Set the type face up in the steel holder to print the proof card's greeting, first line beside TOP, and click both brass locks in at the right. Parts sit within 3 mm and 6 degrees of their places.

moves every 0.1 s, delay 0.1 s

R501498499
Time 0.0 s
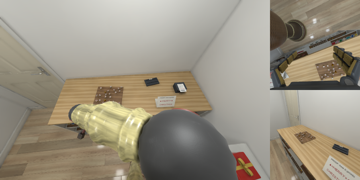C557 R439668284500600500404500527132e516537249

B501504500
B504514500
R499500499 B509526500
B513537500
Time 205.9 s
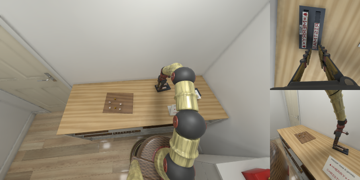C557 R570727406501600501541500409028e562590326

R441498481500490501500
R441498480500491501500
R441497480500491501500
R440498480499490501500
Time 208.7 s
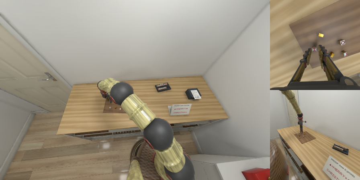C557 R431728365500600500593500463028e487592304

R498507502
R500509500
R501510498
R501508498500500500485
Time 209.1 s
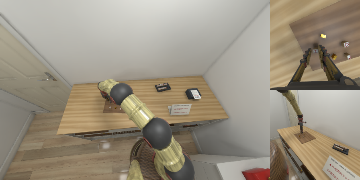C557 R430732366499600500593501465028e486595305

R501504498
R501502498
hold
hold
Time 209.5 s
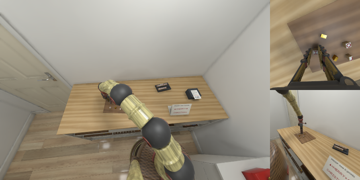C557 R430734366500600500594500465022e485597305

hold
R501496499
R501493499500500500493
R501487499
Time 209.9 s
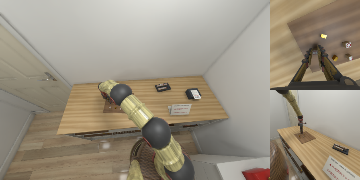C557 R430734366499600500594501465019e485597305

R503481499500500500504
R509477501500501500500
R518478504500503500500
R533484508500505500500
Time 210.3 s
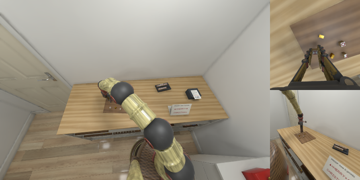C557 R433727367499600500593501464019e488592304

R546491512499507499500
R555496514499508500500
R559497516500509500500
R562498516500509499500
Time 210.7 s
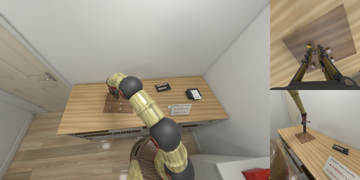C557 R452724372499600500589501454019e497585307

R562498516500509499500
R562498516500509499500
R562499516501510499500
R561498517501510499500
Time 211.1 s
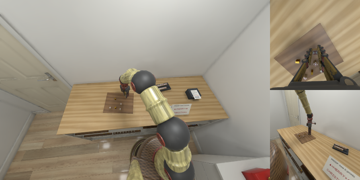C557 R479724380499600500581501442019e511581311

R562498517500509499500
R562498517500509499500
R562499516500509499500
R561498516500509499500
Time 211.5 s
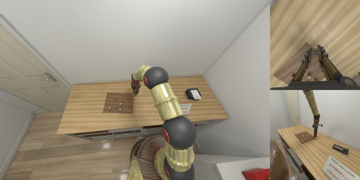C557 R505724387499600500572500431019e525580315

R561498516501509499500
R562498517501510499500
R562498517500510499500
R562498517500509500500
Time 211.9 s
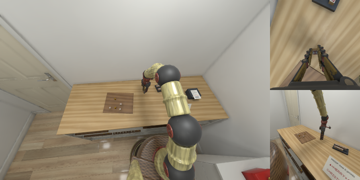C557 R531724395499600500561500421019e539581319

R561499517501509500500
R562499516501509499500
R561498516500509499500
R561498517500509499500
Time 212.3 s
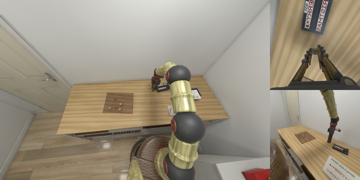C557 R558725402499600500550500414019e553585323

R562499516500510499500
R562499516501510499500
R561499516501509499500
R556500515501508499500
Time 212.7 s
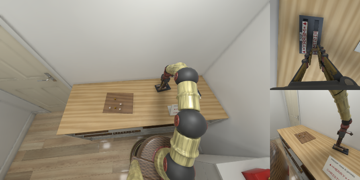C557 R584725410499600500537500407019e567591326

R550503513500507499500
R537506509500506499500
R523508505501504499500
R510508502
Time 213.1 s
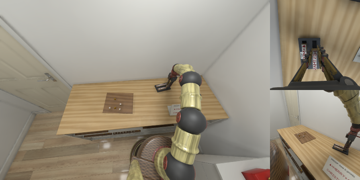C557 R603727415499600499528499404019e577601329

R503506500
R500504499
hold
R500500499
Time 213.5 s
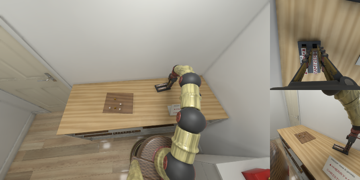C557 R604730416500600500527500404019e579604330

hold
hold
hold
hold
R500500498502500501500
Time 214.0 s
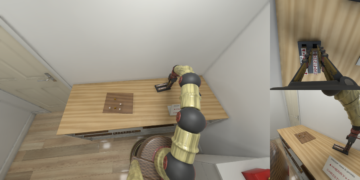C557 R604731416500600500527500404019e579605330

R500502497504500502500
R500504497505500502500
R501504497505500502500
R501503497504499501500
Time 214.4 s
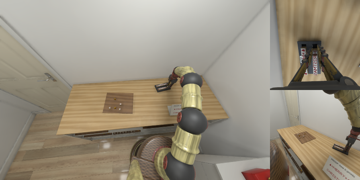C557 R604732416498600505527506404019e580603328

R500503497502497500500
hold
R499501497500498500500
R497500496
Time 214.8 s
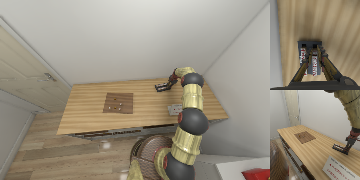C557 R604733416497600509529509405019e580602327

R495500496
R494500496498500500500
R493500496497500500500
R494501497494501499500
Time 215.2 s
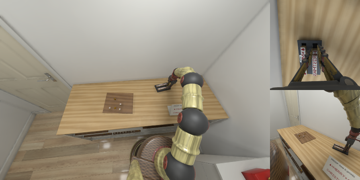C557 R603734415498600508530508405019e579602327

R497502499492503498500
R499501499
hold
hold
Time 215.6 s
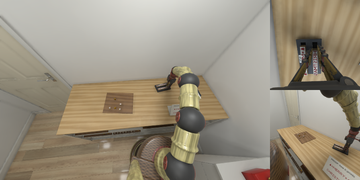C557 R602734415500600500527500404019e578606330

R501498498
hold
hold
hold
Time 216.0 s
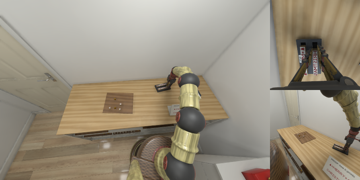C557 R602734415499600500527501404019e578606330

R500498498500500500515
R500498498500500500509
hold
hold
hold
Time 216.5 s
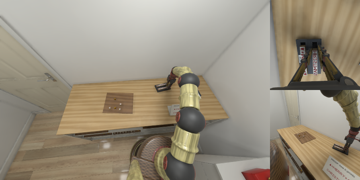C557 R602734415499600500527500404028e578606330

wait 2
R500498499
R499496498
R499490498
R497485497
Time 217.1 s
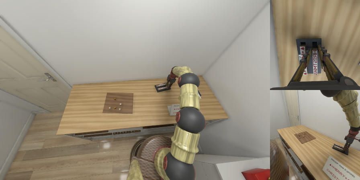C557 R601734415499600500527500404028e578605330

R490483494
R479485490500499500500
R465490484
R453494480499499500500
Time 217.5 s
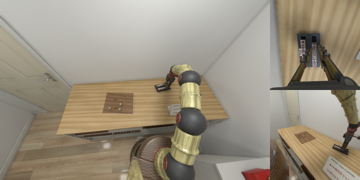C557 R594728412500600501528501404028e575599328

R444497476499498500500
R440497475500498500500
R439498473
R440497473500498501500
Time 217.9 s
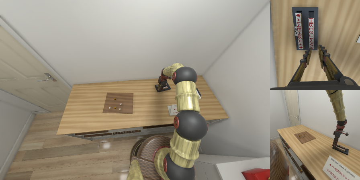C557 R571727403500600501530501405028e563589324

R441498473499498501500
R441498474499498501500
R440498475
R439498474499498501500
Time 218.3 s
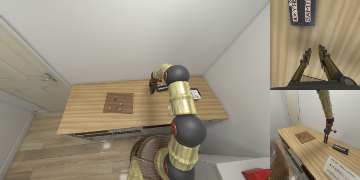C557 R545727392500600500533500406028e549581320

R440498474
R440498474500498501500
R440498474
R440497474500498501500
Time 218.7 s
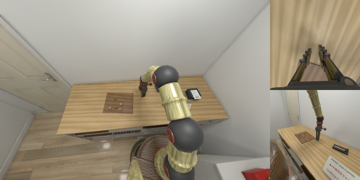C557 R518727381500600501535500406028e535578315

R440498474
R440498474499498501500
R440498474
R439498475500498501500
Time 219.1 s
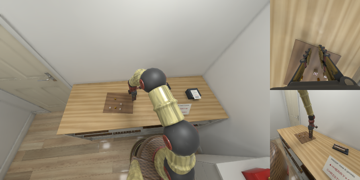C557 R492727371500600500538500407028e520576309

R439498475500498501500
R440498474500498501500
R440498474
R440498475500498501500
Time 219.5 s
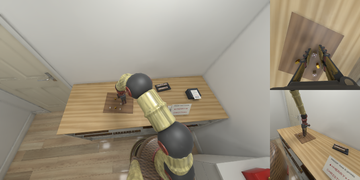C557 R466727360501600500540500408028e506577303

R441499476
R445500477499498501500
R455500481
R467499487
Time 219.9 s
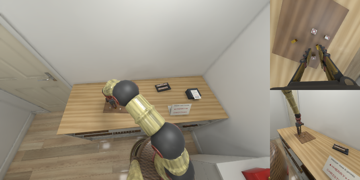C557 R442727350501600500542500409028e493581297

R482498492
R493498496
hold
R500498499
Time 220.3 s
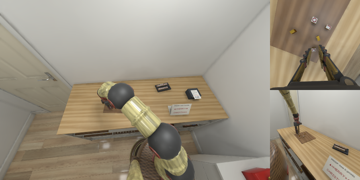C557 R435727347500600500542500409028e488583295

hold
hold
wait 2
R500500501
R499504503501501500500
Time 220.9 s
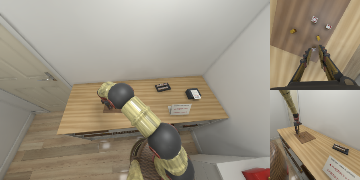C557 R435727347500600500542500409028e488583295

R499508502
R500510500
R501510498
R501508498500500500485
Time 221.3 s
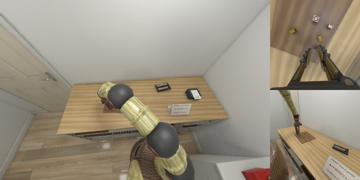C557 R434731349500600500542500409028e487586297

R501505499
R501502499
hold
hold
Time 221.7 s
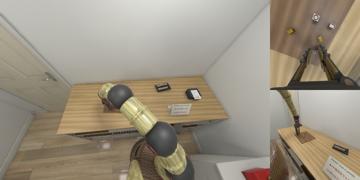C557 R434734349500600500542500409028e486588297

hold
hold
hold
R500498499500500501493
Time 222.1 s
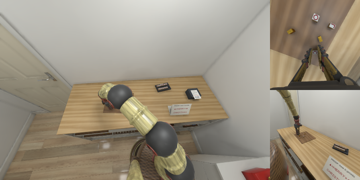C557 R434734349500600500542500409019e486588297

hold
R501498499500500500504
hold
hold
R501496498
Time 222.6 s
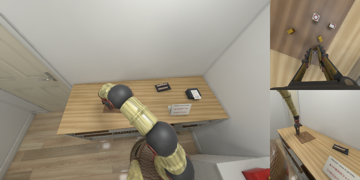C557 R434734349500600500542500409019e486588297

R501493498
R501487499
R503481500
R509478502
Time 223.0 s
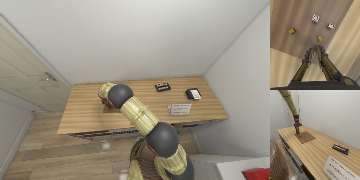C557 R434731349500600500542500409019e487586297

R518479505
R533485511500501500500
R545491517
R555496521500501500500
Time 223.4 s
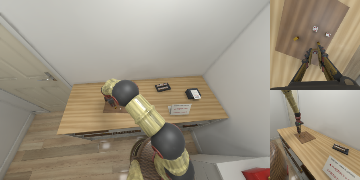C557 R445724353499600500541501409019e493580297

R560497523500502499500
R562498523500502499500
R562498522
R562499522501501499500
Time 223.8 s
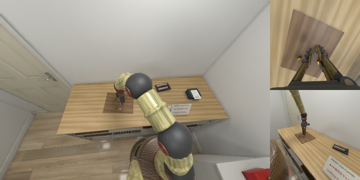C557 R470724363499600500539500408019e506576302

R561498523501502499500
R562498523500502499500
R562498523500502499500
R562499524
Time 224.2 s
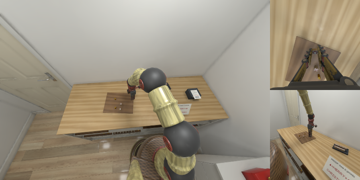C557 R496724373499600500537500407019e520574308

R561499524501501499500
R562499523501502499500
R562498523
R562497524500502499500
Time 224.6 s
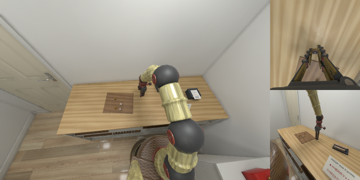C557 R522724383499600500534500406019e534576314

R561498524
R561499524501501499500
R562499523501502499500
R562498523
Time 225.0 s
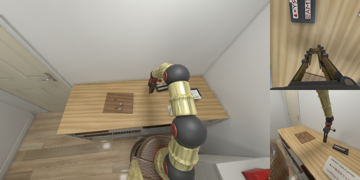C557 R548724394499600500532500405019e548579319

R562498523501502499500
R562498524
R562499524500501500500
R561499523500502500500
